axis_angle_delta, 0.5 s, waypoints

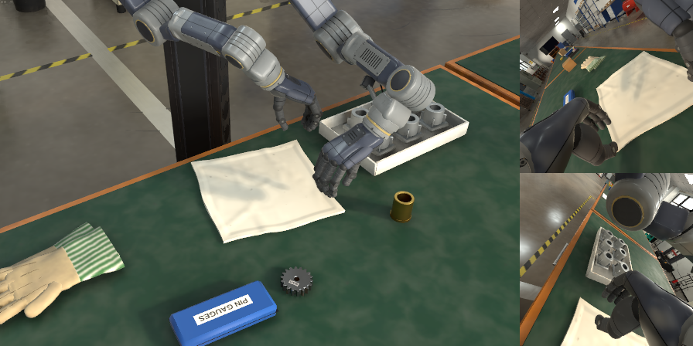R 257 349 81, 1 3 -100, -48 88 2, 32, tips 15 23 124, 21 71 125, 4 70 125, -12 71 122, -28 73 109. L 428 460 66, 3 -5 -100, -52 85 -5, 32, tips 15 -23 124, 21 -71 125, 4 -70 125, -12 -71 122, -28 -73 109. Camera 1316 491 797, -76 -16 -63, -21 98 0

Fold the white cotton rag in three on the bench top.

right position: -0.3 0.6 -3.0; rotation: 0.22 -0.13 0.97 2.5; gripper: 3.2; thumb: 0.0 -0.1 0.0; index: 0.0 0.0 0.0; middle: 0.0 0.0 0.0; ring: 0.0 0.0 0.0; little: 0.0 0.0 0.0
left position: 0.0 -0.1 -1.3; rotation: 0.52 -0.24 0.82 0.2; gripper: 3.2; thumb: 0.0 0.1 0.0; index: 0.0 0.0 0.0; middle: 0.0 0.0 0.0; ring: 0.0 0.0 0.0; little: 0.0 0.0 0.0
